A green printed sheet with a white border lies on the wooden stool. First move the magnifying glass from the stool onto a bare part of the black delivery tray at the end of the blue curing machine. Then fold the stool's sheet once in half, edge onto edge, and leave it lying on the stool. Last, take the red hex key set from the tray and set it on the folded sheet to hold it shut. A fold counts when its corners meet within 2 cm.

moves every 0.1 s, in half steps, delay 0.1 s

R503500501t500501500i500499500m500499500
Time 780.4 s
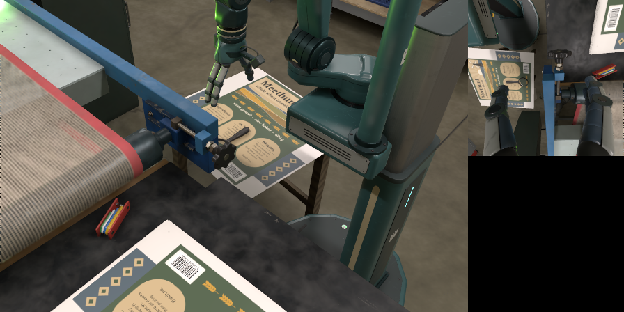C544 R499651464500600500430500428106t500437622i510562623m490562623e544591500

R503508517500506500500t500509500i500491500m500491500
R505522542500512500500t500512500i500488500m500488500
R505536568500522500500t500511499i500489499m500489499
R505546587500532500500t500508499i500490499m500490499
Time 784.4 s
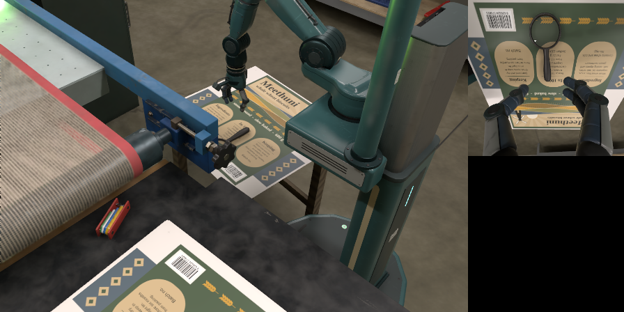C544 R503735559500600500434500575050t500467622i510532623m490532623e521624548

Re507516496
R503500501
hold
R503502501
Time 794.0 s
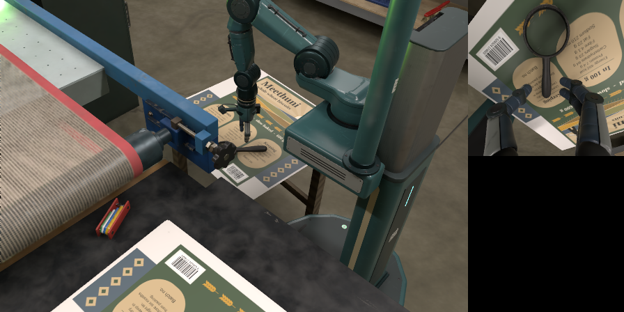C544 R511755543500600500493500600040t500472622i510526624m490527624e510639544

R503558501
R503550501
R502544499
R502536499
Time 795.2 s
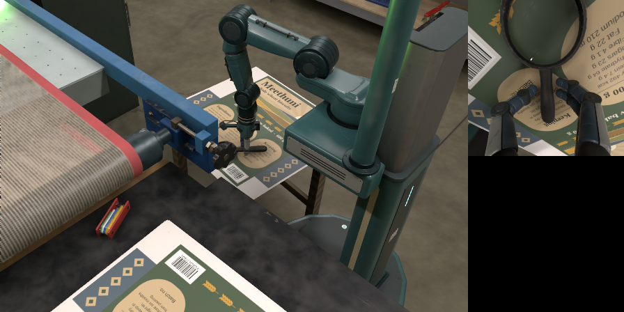C544 R512770543500600500495500600024t500481620i510520622m490520622e505656547

Rt500501502i500498501m500498501
Rt500501501i500498501m500498501
Rt500504501i500496501m500496501
R500500500m500496500
Rt500504500i500495500m500495500
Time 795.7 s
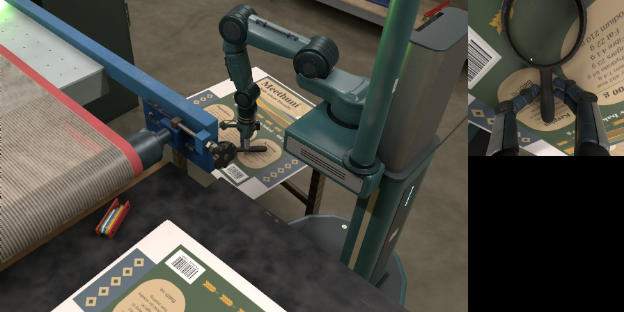C544 R512770543500600500495500600019t500484622i510517623m490517623e505656547

Rt500499500i500494500m500499500
Ri500493499
Rt500506498i500495498m500495498
Rt500519492i500487495m500486495
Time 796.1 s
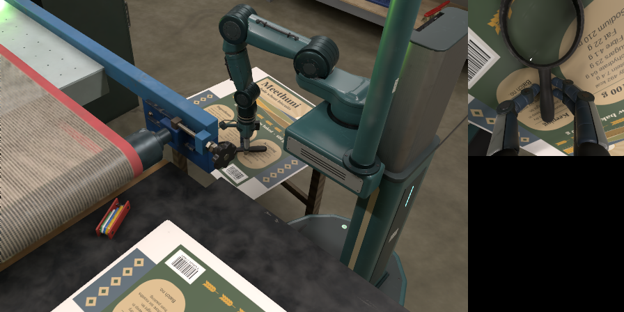C544 R511770543500600500495500600017t500483623i510514624m490516624e505656547

Rt500529484i500479490m500478490
Rt500531481i500477488m500476488
hold
hold
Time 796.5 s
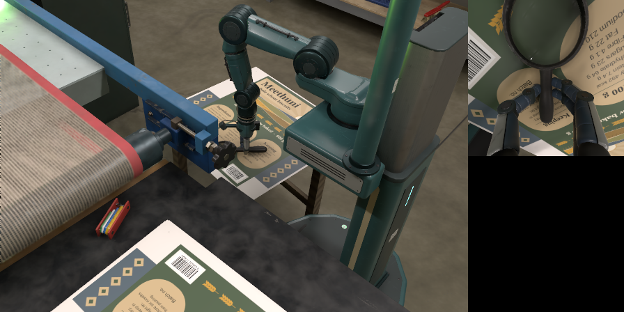C544 R511770543500600500495500600012t500487622i510513623m490514623e505656547

R502486499
R502456499
R501426497500498500500
R501402494500492500500
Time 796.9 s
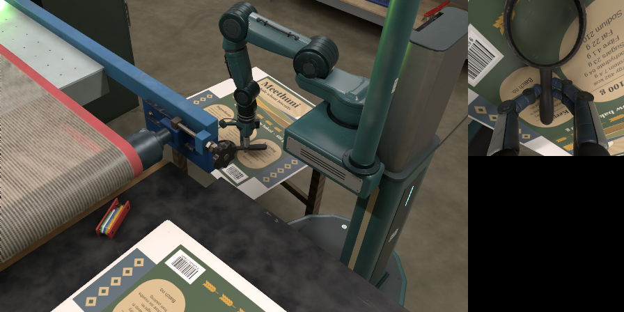C544 R511766543500600500495500600012t500487621i510513623m490514623e505652546

R500392488500486500500
R497390483500480500500
R494402480498478501500
R496424482498480501500e545434455
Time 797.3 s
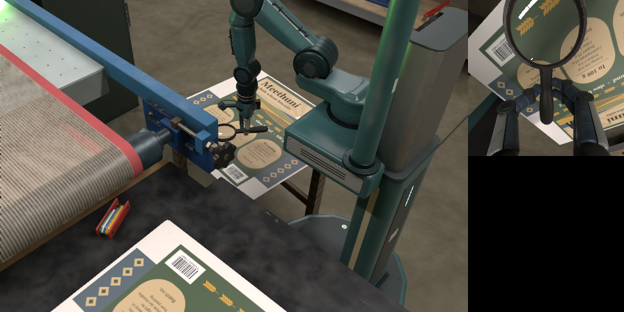C544 R511744541500600501486499599012t500487621i510513623m490514623e514630539

R498440485499484498500e538450462
R496444486499486498500e543458466
R497432483500482500500e564456467
R496412479500474500500e587452462
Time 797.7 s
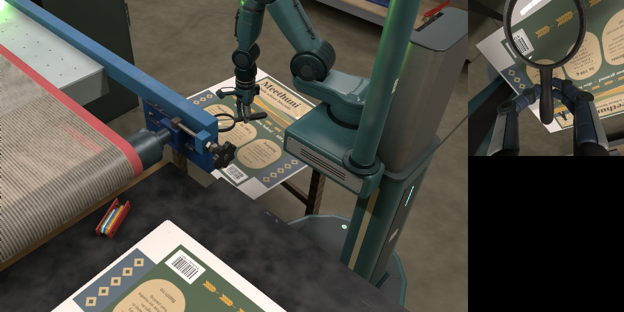C544 R509730537501600500473500596012t500487621i510513623m490514623e524618531

R496398474500470500500
R494392471500468500500
R493392469498466501500
R491394468497464499500
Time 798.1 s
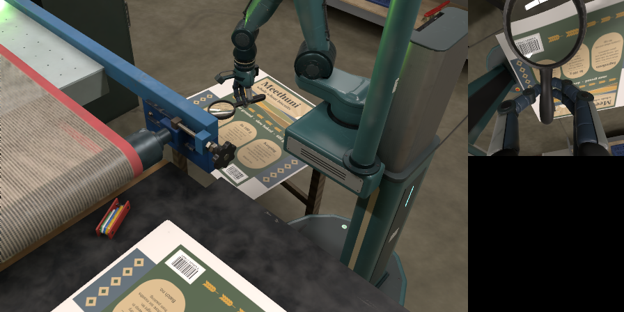C544 R508709532500600501454499589012t500487621i510513623m490514623e544609522

R494396464499464498500
R494398457499462498500
R496402448498460501500
R495408439498460501500e524504501
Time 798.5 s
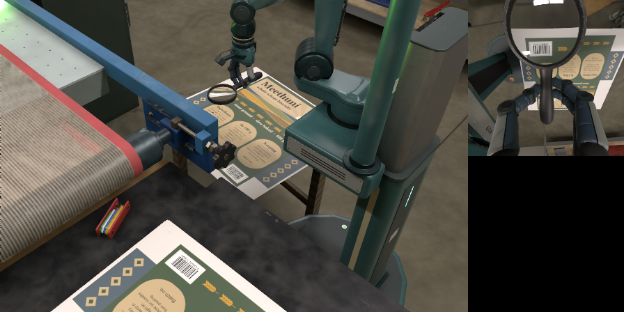C544 R506687524500600501432499573012t500487621i510513623m490514623e559608516

R499418430499462498500e508502514
R501428422499462498500e495498518
R500438413497460499500e482496513
R502450405497460499500e471496506
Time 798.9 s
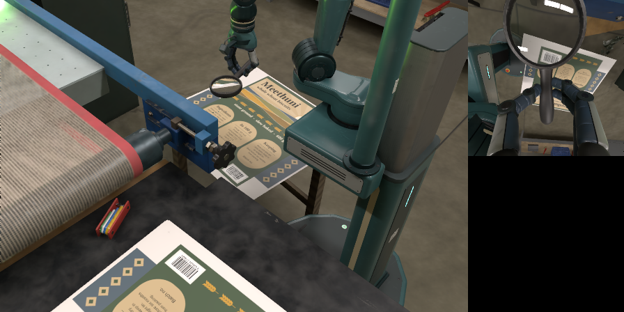C544 R506669510500600501414499551012t500487621i510513623m490514623e563608518

R505464398497462499500e462498496
R505474395497462499500e455498485
R508484391497460499500e454498472
R509492390498460501500e455500458
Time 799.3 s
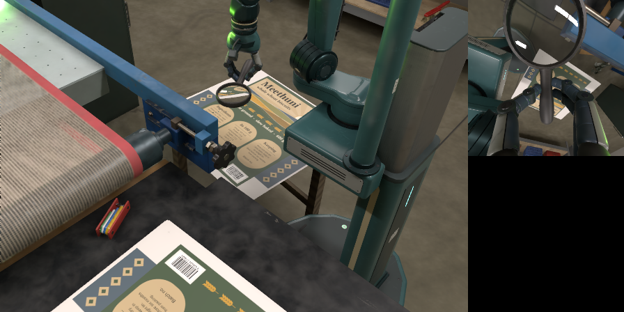C544 R506661489500600501403500525012t500487621i510513623m490514623e556608518

R510500388498460501500
R511506389497462499500
R514510390497462499500
R515514392498462501500
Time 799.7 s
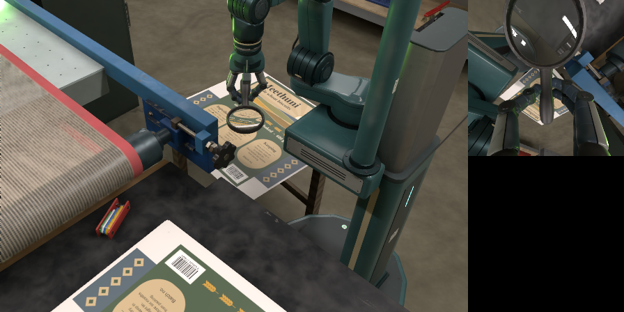C544 R507661466500600501400500496012t500487621i510513623m490514623e547608508

R515520392498464501500
R517526395499464498500
R519536398499466498500
R519546403498466501500
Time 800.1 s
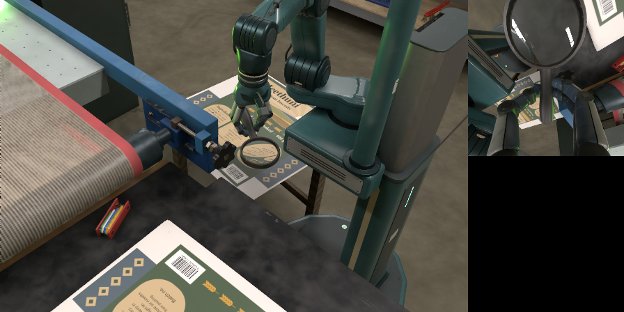C544 R510665442500600501405501468012t500487621i510513623m490514623e540610492

R522556411498468501500
R524568421497470499500
R526578432497472499500
R526586439498472501500
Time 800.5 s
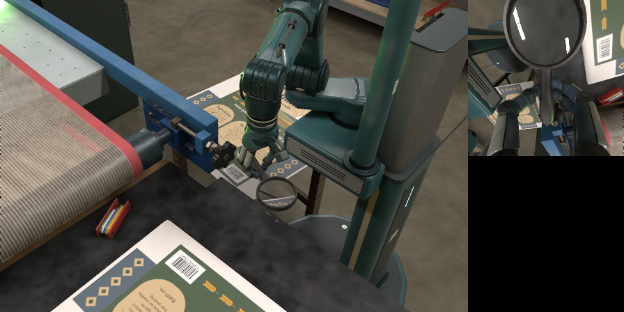C544 R514677423500600501415501447012t500487621i510513623m490514623e537614475

R522592448498474501500
R516598462497476499500
R511594476497482499500
R505580490
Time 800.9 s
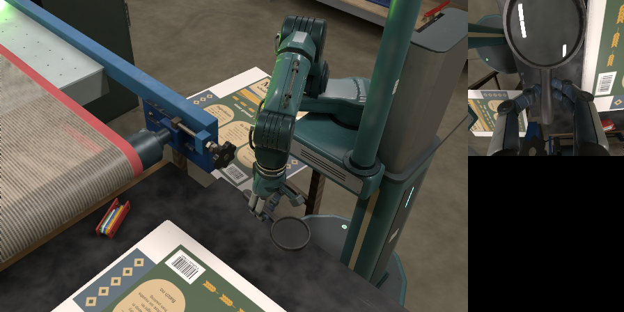C544 R519697411500600501427501431012t500487621i510513623m490514623e536621463

R502554499498498501500
R501522502
R501504502
R499498503497500499500
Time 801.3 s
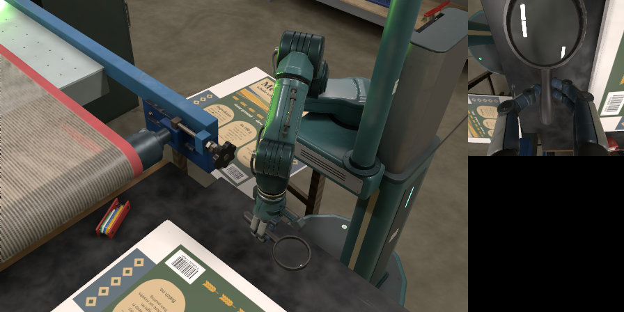C544 R519709409500600501430500429012t500487621i510513623m490514623e535626458

hold
hold
R502520503
R502542503
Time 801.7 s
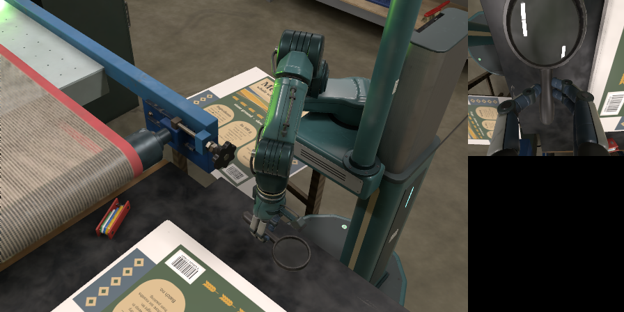C544 R519709409500600500430500428012t500487621i510513623m490514623e535625458

R502550503
R502546503
R502538503
R502528503
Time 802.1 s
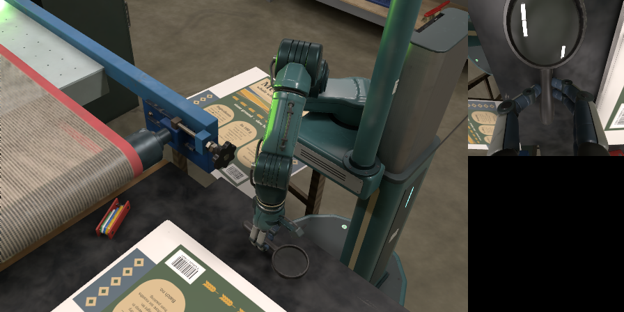C544 R519719409500600500430500428012t500487621i510513623m490514623e534629455

R501514502
hold
hold
hold
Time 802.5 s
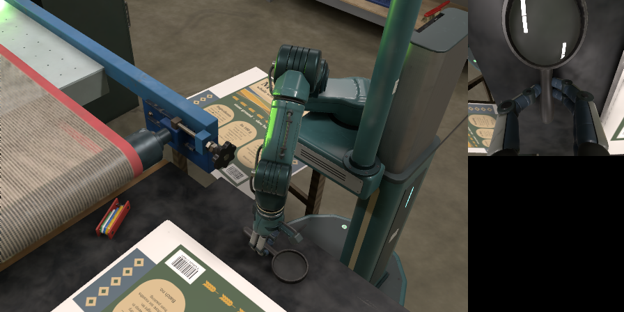C544 R519723409500600500430500429012t500487621i510513623m490514623e533631454

hold
hold
R500498504
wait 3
Rt500516493i500488495m500487495
Rt500501500i500499500m500499500
Rt500499500i500501500m500501500
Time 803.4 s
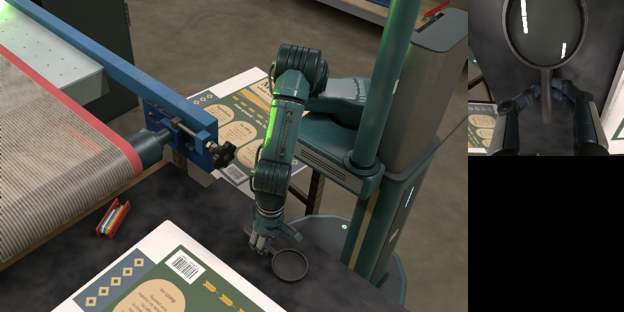C544 R519723410500600500430500429012t500487621i510513623m490514623e533631454

Rt500498500i500502500m500502500
Rt500497500i500503500m500503500
Rt500492500i500508500m500508500
Rt500483500i500516500m500515500
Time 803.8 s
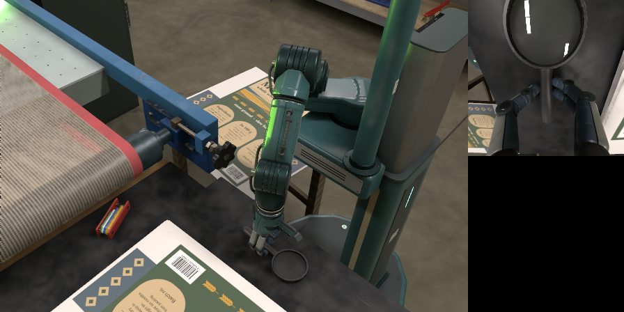C544 R519723410500600500430500429018t500484622i510516623m490517623e533631454

Rt500477500i500523500m500522500
Rt500474500i500527500m500526500
Rt500472500i500527500m500528500
Rt500477500i500523499m500528498
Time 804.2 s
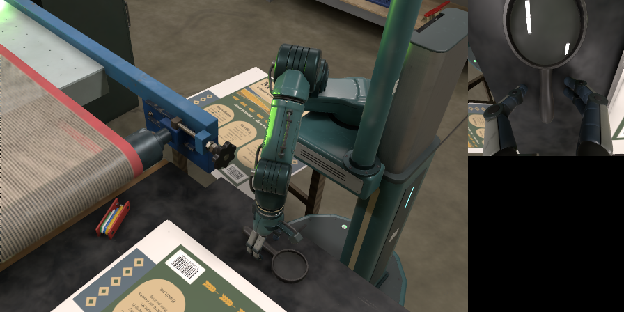C544 R519723410500600500430500429061t500461623i510537624m490537624e533631454

Ri500515500m500517499
Rt500493499i500510499
Rt500496499m500501500
hold
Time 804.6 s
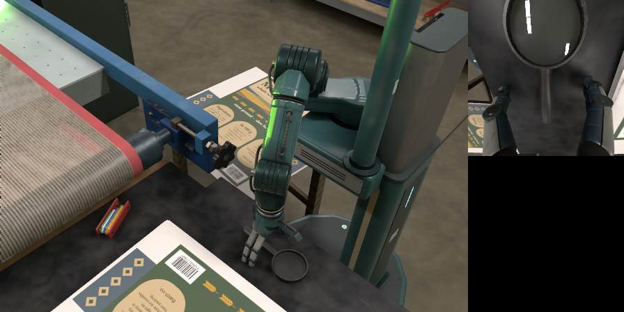C544 R519723410500600500430500429106t500439623i510561624m490563623e533631454

hold
R501498502
R501496502
R501478502
